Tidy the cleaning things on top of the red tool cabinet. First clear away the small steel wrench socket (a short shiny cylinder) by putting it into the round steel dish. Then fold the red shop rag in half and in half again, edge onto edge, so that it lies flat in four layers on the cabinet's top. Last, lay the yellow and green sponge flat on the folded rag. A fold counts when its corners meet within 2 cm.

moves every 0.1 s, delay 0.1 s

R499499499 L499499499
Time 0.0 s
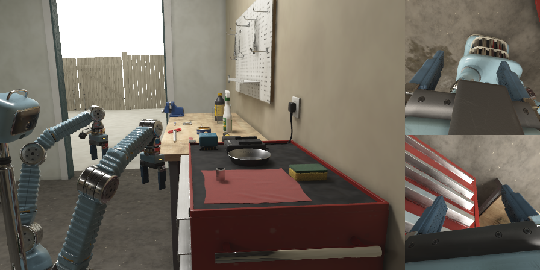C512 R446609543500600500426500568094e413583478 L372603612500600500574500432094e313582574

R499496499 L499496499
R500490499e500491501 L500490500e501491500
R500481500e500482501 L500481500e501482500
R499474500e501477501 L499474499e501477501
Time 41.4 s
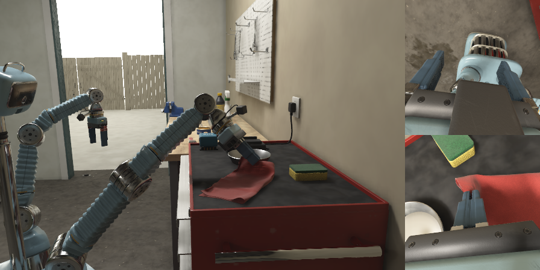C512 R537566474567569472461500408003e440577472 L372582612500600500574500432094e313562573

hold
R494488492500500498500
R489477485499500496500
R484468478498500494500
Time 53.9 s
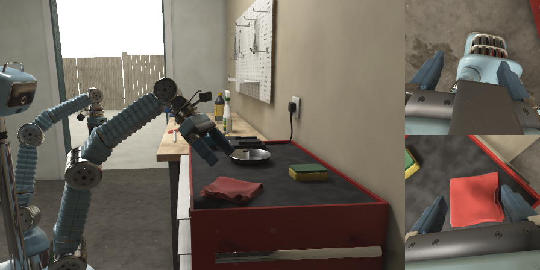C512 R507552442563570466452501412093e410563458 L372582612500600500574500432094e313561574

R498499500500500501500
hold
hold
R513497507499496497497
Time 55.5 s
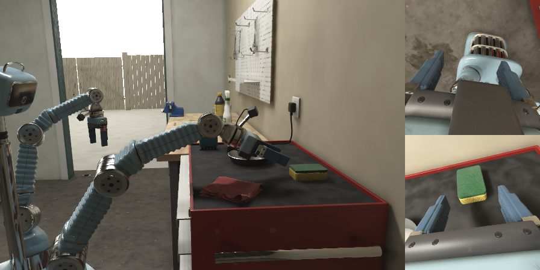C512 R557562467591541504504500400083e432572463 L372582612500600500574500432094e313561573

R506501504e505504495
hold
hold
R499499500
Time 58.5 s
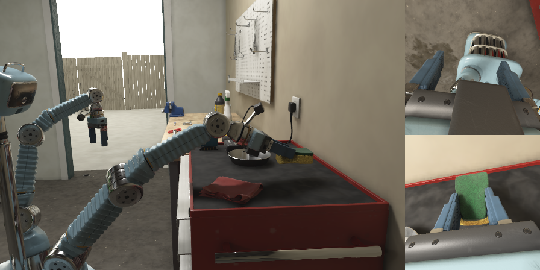C512 R560556467593537506506500400041e438577461 L372582612500600500574500432094e313562573

hold
hold
R485497492500505500500
R470498484500509500500
R456497478500513500500
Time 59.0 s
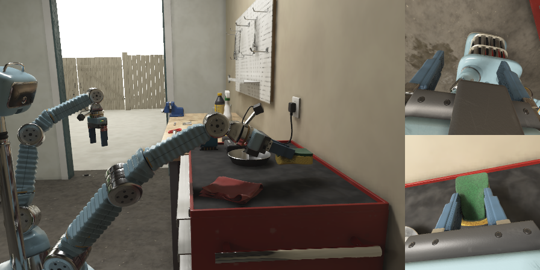C512 R557556465593538502502500400040e429571459 L372582612500600500573500432094e313562573

R452500476500515500500
R451501475500516500500
R452502474500516500500
R453502475500517501500
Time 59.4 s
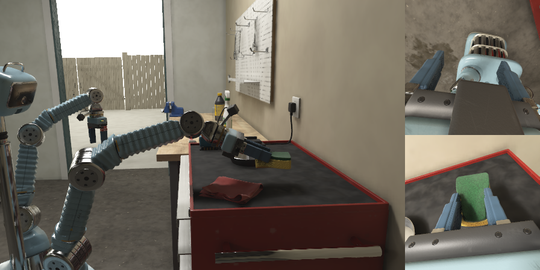C512 R538557455591536483481500402040e406561460 L372582612500600500574500432094e313562574

R454502476500518501500
R456502477500518501500
R457503478500516500500e467493516
R463507482500511501500
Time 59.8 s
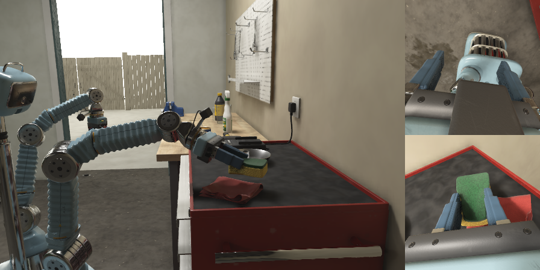C512 R519558446585536461458501409040e391558465 L372582612500600500574500432094e313562574

R471512486500506501500
R482514491500503501500
R489514495
R495513497
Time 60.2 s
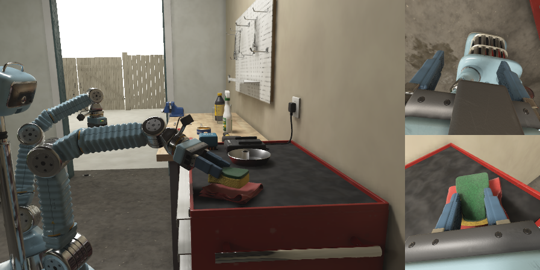C512 R509563441581537454451500413040e382557468 L372582612500600500574500432094e313561574

R497510498500500500540
R499506499
R499503500
hold
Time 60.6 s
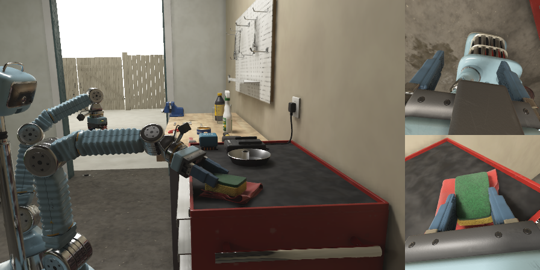C512 R508568441581537454450500413067e381557469 L372582612500600500574500432094e313561574

hold
hold
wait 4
R500499499
hold
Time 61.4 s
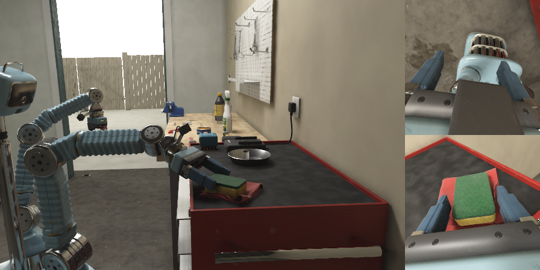C512 R508568441581537454451500413080e381557469 L372582612500600500574500432094e313561574

hold
hold
R495491502
R491483504
R485476507
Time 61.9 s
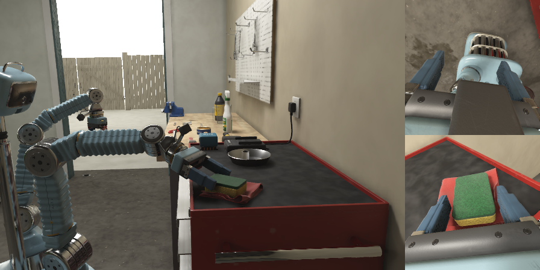C512 R507566441581537454451500413080e380557468 L372582612500600500574500432094e313561574

R482474509500500501504
R482472509502500504500
R484473508505500508509
R487475506507500512500
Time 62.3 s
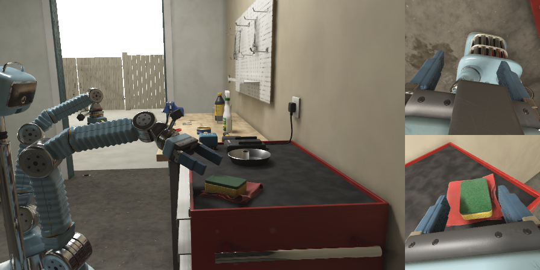C512 R501556445579541455450500413089e379557466 L372582612500600500574500432094e313561574

R489477505507500513504
R491480504507500513500
R492483503506500511500
R495490501
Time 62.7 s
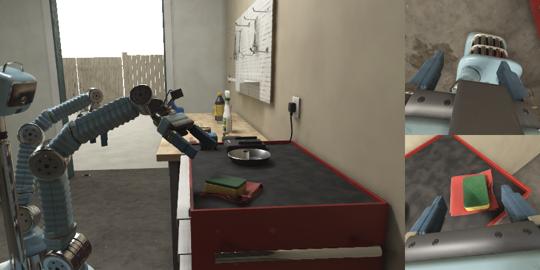C512 R496547447571558460451500413093e391558463 L372582612500600500574500432094e313561574

R498496500501500502500
hold
hold
hold
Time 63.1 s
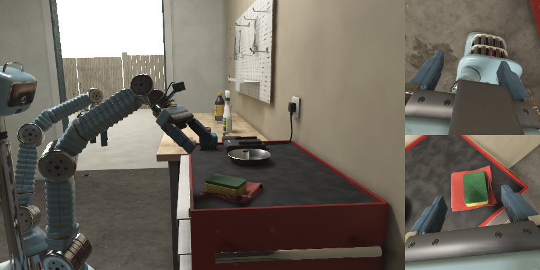C512 R496546448569562461451500413093e393558463 L372582612500600500574500432094e313561574

hold
hold
hold
hold
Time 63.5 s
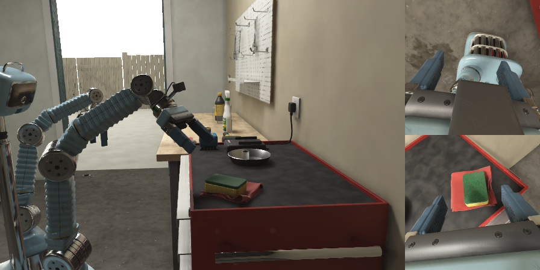C512 R496546448569562461451500413093e392558463 L372582612500600500574500432094e313561574

hold
hold
hold
hold
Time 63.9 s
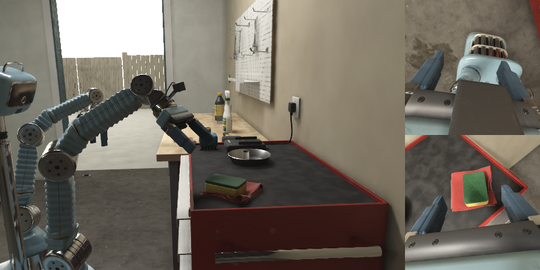C512 R496546448569562461451500413093e392558463 L372582612500600500574500432094e313561574

done
